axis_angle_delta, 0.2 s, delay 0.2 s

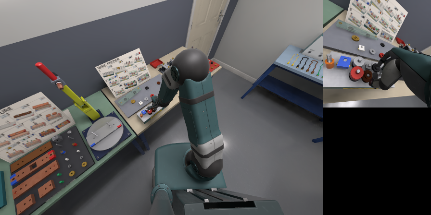R 484 220 87, -3 13 -99, 97 25 0, 13, tips 17 27 106, 17 67 108, 6 43 74. Base. Head -2 57. Camera 9 171 804, 54 -1 -84, -3 -100 0

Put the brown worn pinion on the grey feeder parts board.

position: -1.1 0.4 -1.1; rotation: 0.20 0.07 0.98 0.8; gripper: 1.3; thumb: 0.0 0.0 0.0; index: 0.0 0.0 0.0; middle: 0.0 0.0 0.0
base: 0.0 0.0 0.0
